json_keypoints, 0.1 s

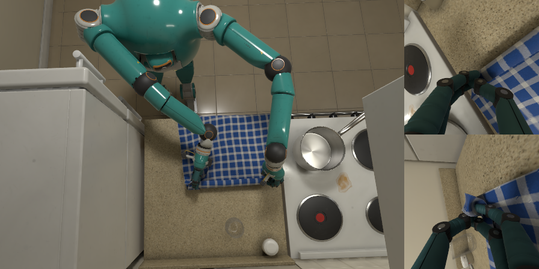R 685 141 60, 86 -28 -42, -41 11 -91, 0, tips 0 3 142, 12 12 145, -12 -7 143. L 683 463 57, 41 13 -90, -59 -71 -38, 0, tips 0 0 142, 12 6 143, -12 -3 146. Camera 684 184 1152, -19 0 -98, 4 100 -1
{"right": {"points": [581.6, 174.8, 110.4, 689.2, 140.3, 68.7, 681.0, 142.5, 50.5], "thumb": [0.0, 2.5, 142.0], "index": [11.5, 12.1, 144.9], "middle": [-11.5, -7.3, 142.5]}, "left": {"points": [632.9, 447.7, 165.2, 676.7, 456.1, 53.4, 688.6, 470.3, 60.9], "thumb": [0.0, 0.0, 141.7], "index": [11.5, 6.0, 143.1], "middle": [-11.5, -2.7, 146.3]}}

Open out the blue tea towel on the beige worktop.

{"right": {"points": [581.5, 174.8, 112.1, 689.2, 140.3, 70.7, 681.1, 142.6, 52.6], "thumb": [0.0, 22.9, 127.4], "index": [11.5, -5.9, 136.8], "middle": [-11.5, -20.4, 134.2]}, "left": {"points": [632.5, 447.8, 166.0, 676.8, 456.1, 54.4, 688.6, 470.4, 61.9], "thumb": [0.0, -19.4, 128.9], "index": [11.5, 21.4, 133.2], "middle": [-11.5, 17.5, 133.9]}}
